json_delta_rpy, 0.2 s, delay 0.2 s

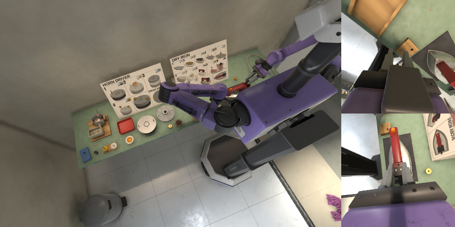R 328 -182 144, 4 61 -79, 100 -6 0, 23. L 282 95 71, 0 0 -100, 48 -88 0, 29. Base. Camera -103 511 1108, 42 -11 -90, -42 -90 -9

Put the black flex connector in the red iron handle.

{"right": {"grip": 0.00}}
